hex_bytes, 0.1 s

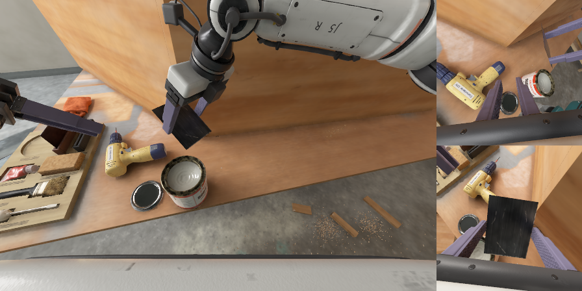R -90 259 297, -43 88 20, 62 12 78, 99. L -307 256 255, 64 73 23, 76 -57 -30, 30. Base. Head 0 51. Camera 1365, 0 78 62, 100 0 0

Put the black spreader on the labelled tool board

88474C8CE88C8A996D44D80380980580380D7ECC3B800800800800800
